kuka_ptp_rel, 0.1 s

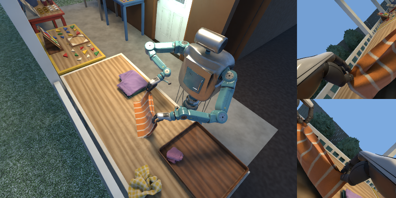R joints 95 42 -113 133 8 -93 110, 501 -168 980, 47 -6 -88, 87 -12 48, 1, tips 15 37 124, 22 51 126, 5 55 124. L joints 56 30 -45 88 47 -40 6, 653 108 980, 39 -27 -88, -73 50 -48, 1, tips 19 -38 123, 25 -53 125, 4 -54 124. Torso joints 310. Base. Camera 1086 535 1970, -41 -49 -77, -80 60 4

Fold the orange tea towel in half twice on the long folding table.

R: PTP_REL {A1 -1.55, A2 -1.42, A3 -0.34, A4 0.23, A5 -1.15, A6 -2.25, A7 1.01}
R: GRIP(0.0)
L: PTP_REL {A1 -1.76, A2 1.20, A3 0.29, A4 1.71, A5 -0.60, A6 0.60, A7 0.51}
L: GRIP(0.0)
